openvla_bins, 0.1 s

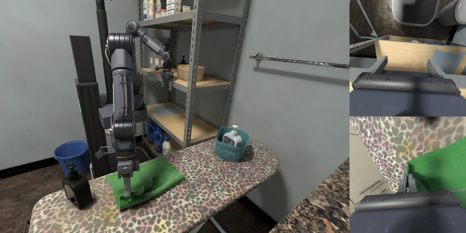R -167 270 583, 4 100 4, -21 -3 98, 4. L -61 -226 1255, -5 91 41, -53 -37 77, 110. Camera 1197, 4 -91 -41

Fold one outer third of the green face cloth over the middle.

124 127 132 123 129 128 0 128 128 128 128 128 128 255
